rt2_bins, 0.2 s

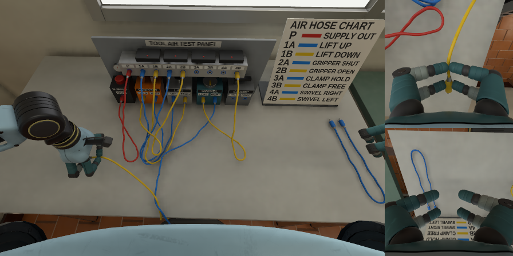R 304 -451 192, 0 0 -100, 0 100 0, 28, tips 19 -22 109, 19 22 109, -19 22 109, -19 -22 109. L 311 274 111, 0 0 -100, -100 0 0, 0, tips 19 7 108, 19 -8 107, -19 -11 107, -19 12 107. Base. Head 0 60. Camera 119 -1 614, 51 0 -86, 0 -100 0

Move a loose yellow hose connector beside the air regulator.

0 128 128 128 128 128 128 190 128 128 128 128 128 128 128 128 128 128 128 128 128 128 128 128 128 128 255 128 128 128 128 128 128 128 128 128 128 128 128 129 135 131 128 128
